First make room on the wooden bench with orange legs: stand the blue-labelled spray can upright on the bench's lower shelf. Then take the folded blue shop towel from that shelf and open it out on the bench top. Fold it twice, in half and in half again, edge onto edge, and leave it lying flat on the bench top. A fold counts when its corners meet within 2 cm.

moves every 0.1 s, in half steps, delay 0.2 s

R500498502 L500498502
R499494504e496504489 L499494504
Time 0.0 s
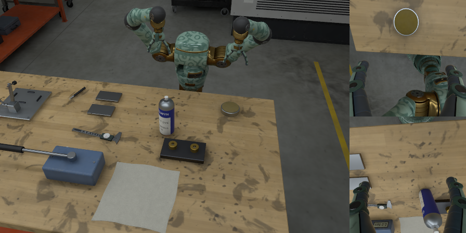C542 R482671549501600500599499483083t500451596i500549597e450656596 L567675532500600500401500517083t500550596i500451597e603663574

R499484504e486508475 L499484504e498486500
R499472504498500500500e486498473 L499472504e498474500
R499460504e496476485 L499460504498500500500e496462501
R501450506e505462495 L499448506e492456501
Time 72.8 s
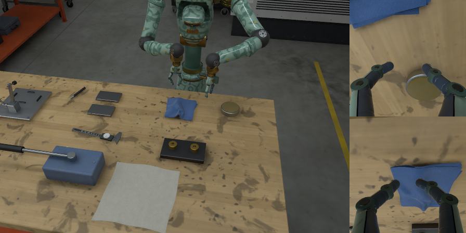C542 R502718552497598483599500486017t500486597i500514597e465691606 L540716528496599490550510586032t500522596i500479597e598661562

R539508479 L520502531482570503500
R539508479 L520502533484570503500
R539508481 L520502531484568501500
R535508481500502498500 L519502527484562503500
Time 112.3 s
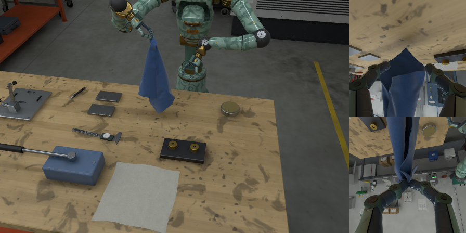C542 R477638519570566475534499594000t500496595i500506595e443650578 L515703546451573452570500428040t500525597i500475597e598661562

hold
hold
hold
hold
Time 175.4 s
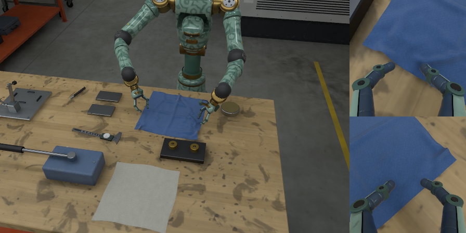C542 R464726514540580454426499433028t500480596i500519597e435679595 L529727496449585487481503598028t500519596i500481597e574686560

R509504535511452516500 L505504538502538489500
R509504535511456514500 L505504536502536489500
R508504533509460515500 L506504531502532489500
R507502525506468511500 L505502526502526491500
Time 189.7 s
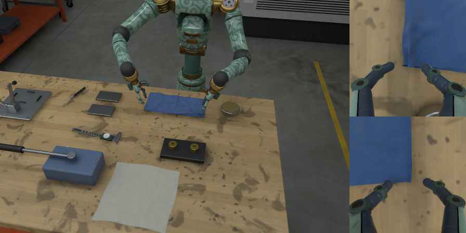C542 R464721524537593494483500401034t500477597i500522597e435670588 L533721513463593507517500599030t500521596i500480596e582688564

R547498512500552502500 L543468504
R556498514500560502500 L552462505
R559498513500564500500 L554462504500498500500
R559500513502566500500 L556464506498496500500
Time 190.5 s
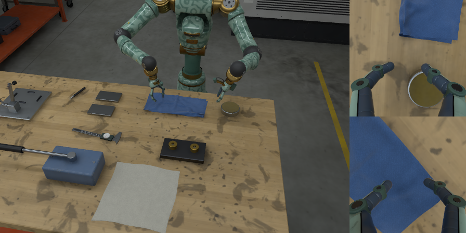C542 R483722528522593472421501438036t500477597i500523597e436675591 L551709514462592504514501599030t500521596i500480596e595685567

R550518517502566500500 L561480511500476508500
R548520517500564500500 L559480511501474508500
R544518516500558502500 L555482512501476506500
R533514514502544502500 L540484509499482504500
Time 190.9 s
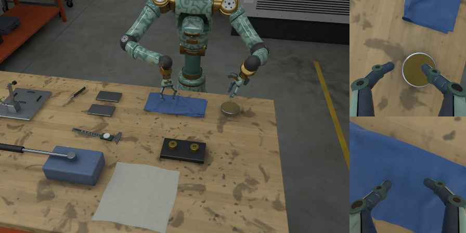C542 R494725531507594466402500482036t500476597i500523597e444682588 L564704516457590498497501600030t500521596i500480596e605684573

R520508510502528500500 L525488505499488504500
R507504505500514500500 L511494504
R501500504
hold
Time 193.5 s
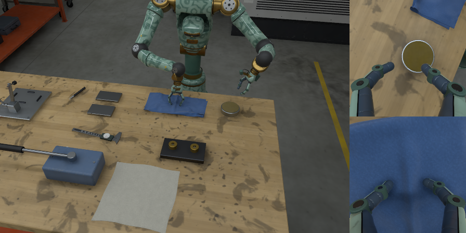C542 R501736534493594466402500520031t500479597i500521597e456692589 L574702517454588491482500598030t500521596i500480596e611682579

Rt500506500i500495500
Rt500506500i500495500
Rt500506500i500495500
Rt500505500i500495500
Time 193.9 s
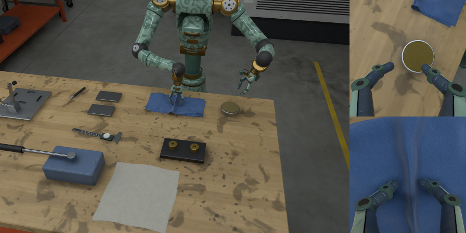C542 R501736534493594466402500520021t500485597i500517597e456692589 L574702517454588491482500598030t500521596i500480596e611682579

Rt500505500i500495500
Rt500505500i500495500
R498502502t500505500i500495500
Rt500505500i500495500
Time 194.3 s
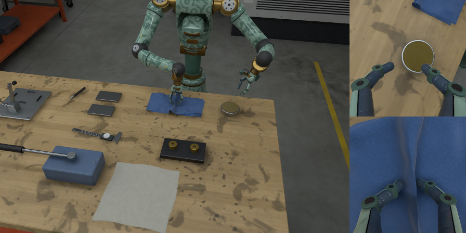C542 R501736534493594466402500520009t500491597i500512597e456692589 L574702517454588491482500598030t500521596i500480596e611682579

Rt500505500i500495500
Rt500505500i500494500
Rt500506499i500495499
Rt500506497i500490496
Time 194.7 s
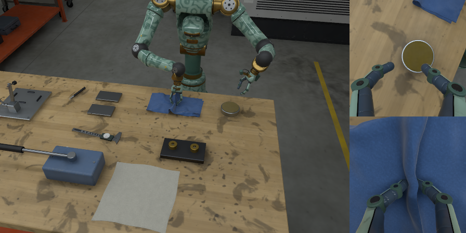C542 R501736534493594466402500520002t500496597i500510597e456692589 L574702517454588491482500598030t500521596i500480596e611682579

Rt500512493i500481491
Rt500516490i500475486
hold
Ri500476487
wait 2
R499488504
R499472504
R498452502
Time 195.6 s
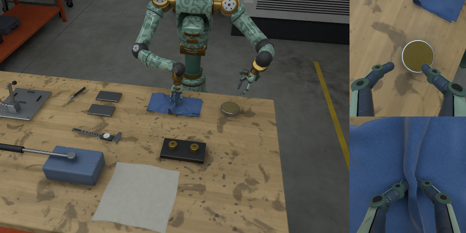C542 R502735534493594466402500520000t500498597i500509597e456692589 L574702517454588491482500598030t500521596i500480596e611682579

R496438503502500498500
R498444502
R498460502
R498478502
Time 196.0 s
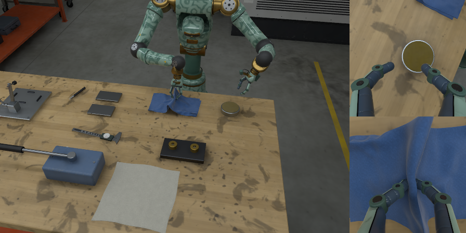C542 R502727534494594467402500520000t500498597i500509597e455691587 L574702517454588491482500598030t500521596i500480596e611682579

hold
hold
hold
R498486502
R498472502e496486489
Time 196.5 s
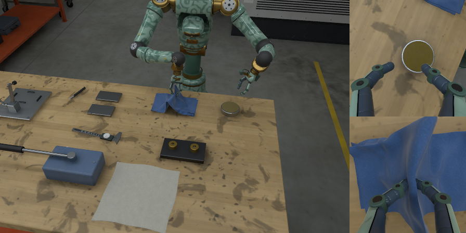C542 R502721534494594467402501520000t500498597i500509597e454689586 L574702517454588491482500598030t500521596i500480596e611682579

R498452502e495480483
R498436502498500502500e498478478
R498424502e501474475
R498422502500498500500e501472475
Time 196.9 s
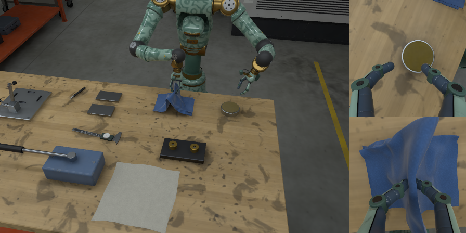C542 R501716534494594467402501520000t500498597i500509597e453687584 L574702517454588491482500598030t500521596i500480596e611682579

R503432504500490500500e500474478
R505444507500480500500
R508460511500468500500
R510474512500460500500
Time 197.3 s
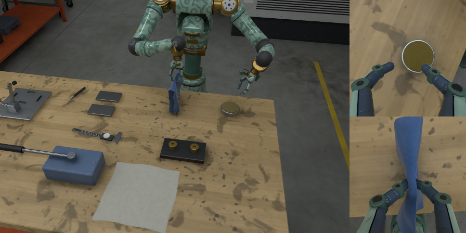C542 R502700534494594466401500517000t500498597i500509597e453681579 L574702517454588491482500598030t500521596i500480596e611682579

R515484514500454500500
R517490515500450500500
R517494517500450500500
R518496519500450500500
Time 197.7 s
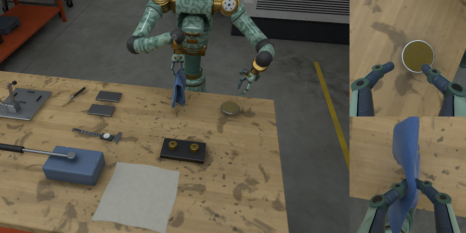C542 R505694536504594466401500489000t500498597i500509597e452678578 L574702517454588491482500598030t500521596i500480596e611682579

R520498519500452500500
R520498519500452500500
R520498519500450498500e493490497
R520500519500450500500
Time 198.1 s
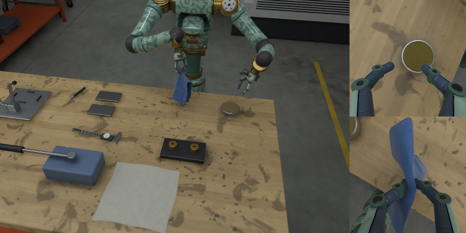C542 R509693540516594470412500453000t500498597i500509597e450678578 L574702517454588491482500598030t500521596i500480596e611682579

R520500519498452500500
R522498518500452500500
R522498518500450500500
R522498518500450500500
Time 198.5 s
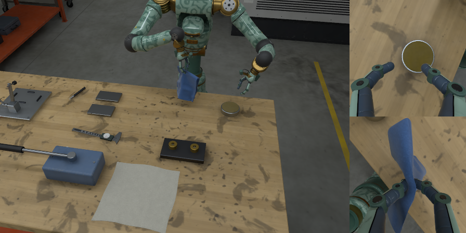C542 R514693543526594477434500425000t500497597i500509597e450676578 L574702517454588491482500598030t500521596i500480596e611682579

R520498519500454500500
R517498517500458500500
R513500514500466500500
R508500511500478498500
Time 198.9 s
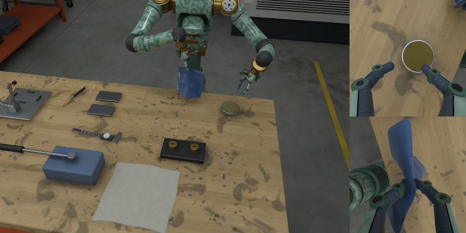C542 R518693546531594487462500408000t500497597i500508597e451675576 L574702517454588491482500598030t500521596i500480596e611682579

R503498506500490498500
R501498504500496500500
R498498502
hold
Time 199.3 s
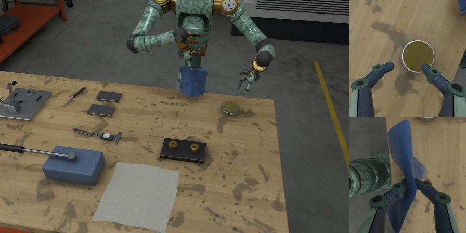C542 R521693549534594494483500401000t500497597i500508597e452675575 L574702517454588491482500598030t500521596i500480596e611682579

hold
hold
hold
hold
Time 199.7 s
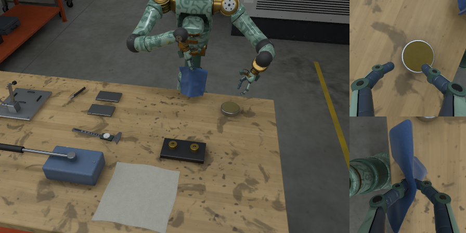C542 R521693549534594494484500401000t500497597i500508597e453675575 L574702517454588491482500598030t500521596i500480596e611682579

R503498514
R509498529
R519498547
R526498562
R530498572500502500500
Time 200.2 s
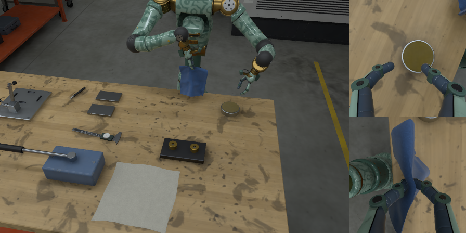C542 R522693551534594494483500401000t500497597i500508597e453676575 L574702517454588491482500598030t500521596i500480596e611682579

R531498578
R530496576
R529498570
R523500559e524496487
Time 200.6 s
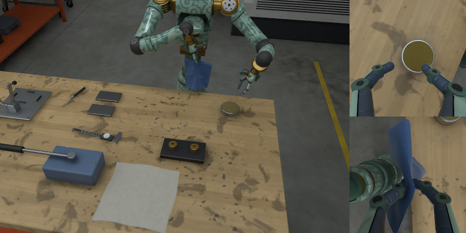C542 R528693566534594494483500401000t500497597i500508597e457679575 L574702517454588491482500598030t500521596i500480596e611682579

R515504546e512486486
R508516531e504496497
R503530518
R501548504
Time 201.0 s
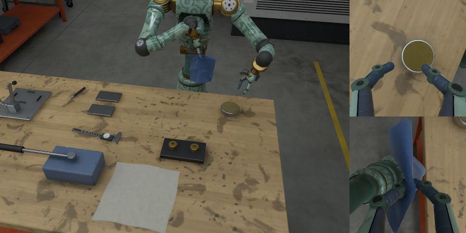C542 R534693578534594494483500402000t500497597i500508597e463679573 L574702517454588491482500598030t500521596i500480596e611682579

R497562494
R495568487
R494568479
R492564469e485520527
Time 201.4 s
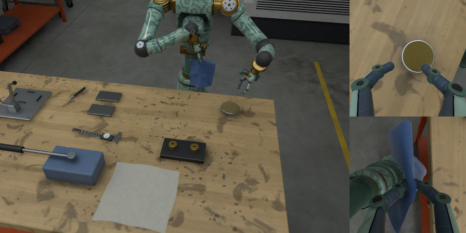C542 R534703579534594494483500402000t500497597i500508597e461683577 L574702517454588491482500598030t500521596i500480596e611682579

R490558459500500500500
R489550449
R487540439
R485532432
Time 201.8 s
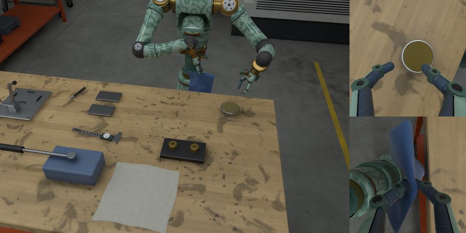C542 R533716574534594494483500402000t500497597i500508597e457687582 L574702517454588491482500598030t500521596i500480596e611682579

R484528426
R484524426
R486520425
R486516423
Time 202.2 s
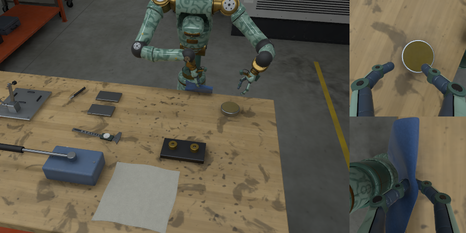C542 R531725559534594494483500402000t500497597i500508597e457686581 L574702517454588491482500598030t500521596i500480596e611682579

R483512422
R484510424
R484510424
R484510424
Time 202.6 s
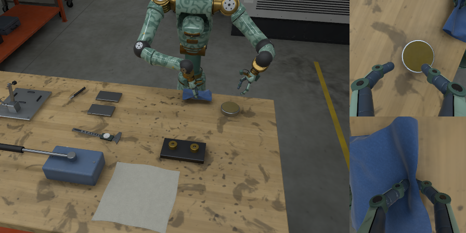C542 R527730540534594494482500402000t500497597i500508597e461684578 L574702517454588491482500598030t500521596i500480596e611682579

R484510428
R486510437
R489508449
R492504467
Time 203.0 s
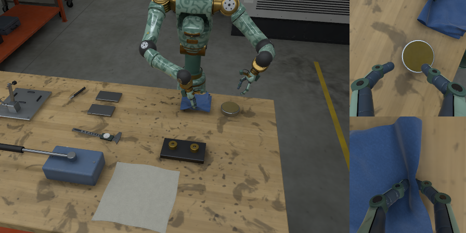C542 R525732523534594494482500402000t500497597i500508597e469681572 L574702517454588491482500598030t500521596i500480596e611682579

R495502483
R497500494
hold
hold
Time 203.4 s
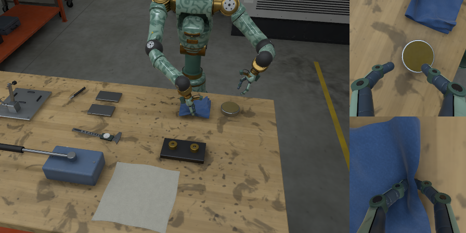C542 R523734514534594494482500402000t500497597i500508597e476679570 L574702517454588491482500598030t500521596i500480596e611682579

hold
Rt500514492i500479489
Rt500502497i500491495
Rt500487499i500507499
Rt500481499i500514499
Rt500480499i500517500
Rt500489500i500511501
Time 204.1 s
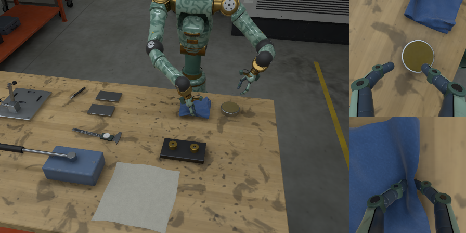C542 R523734514534594494482500402002t500495596i500508596e476679569 L574702517454588491482500598030t500521596i500480596e611682579

Rt500497500
Ri500501500
hold
hold
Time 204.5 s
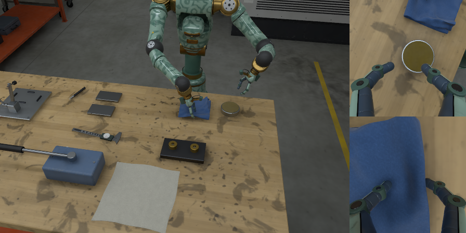C542 R523734514534594494482500402034t500477596i500523597e476679570 L574702517454588491482500598030t500521596i500480596e611682579

R498488502
R496474503
R496462503500498502500e488480490
R498452502
R498448502
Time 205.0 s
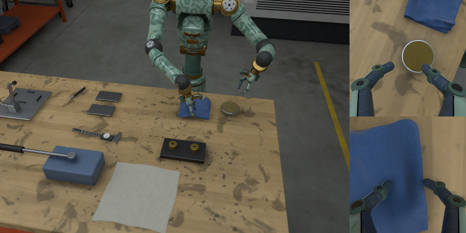C542 R523731514534594494482500402034t500477596i500522597e475678569 L574702517454588491482500598030t500521596i500480596e611682579

R499448504
R499458504
R498470502
R498484502
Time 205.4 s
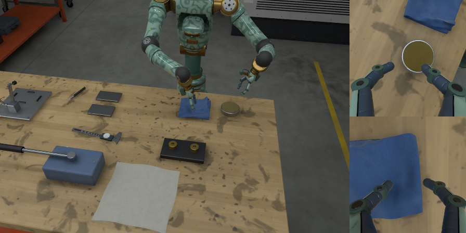C542 R523720514533594494483500401034t500477596i500522597e471674567 L574702517454588491482500598030t500521596i500480596e611682579

hold
hold
hold
R485492507 L494504511498494502500t500495500i500504500
R470486512 L488510523495486507500
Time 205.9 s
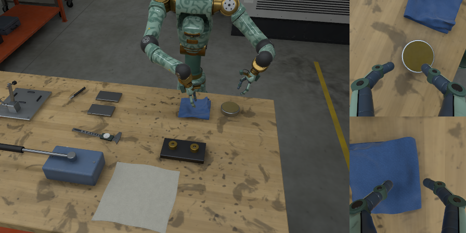C542 R523718514533594494483500401034t500477596i500522597e470672567 L574702517454588491482500598030t500521596i500480596e611682579

R449478520 L479520539490476512500t500495500i500505500
R429472525500500498500 L471530550487468517500t500499500i500502500
R418466530 L466536557485464519500t500494498i500509497
R414464530e426482530 L464538558486462521500t500498499i500503499
